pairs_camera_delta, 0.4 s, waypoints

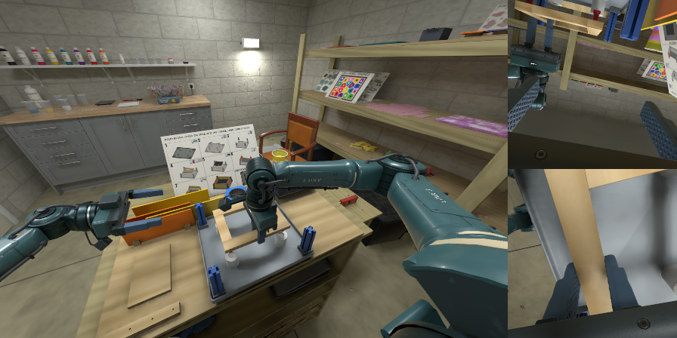R 13 187 486, 0 84 54, -41 -49 77, 28. L -264 100 463, 91 -9 40, -39 -50 78, 110. Base. Head -23 33. Camera 535, 0 -84 -54

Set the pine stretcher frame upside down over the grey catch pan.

R: position x=+0 y=+3 z=+2 rotation rx=+0.5 ry=+0.4 rz=-0.4 grip=-26 | L: position x=+0 y=+0 z=+0 | base forward=+0 left=+0 turn_left=+0.0
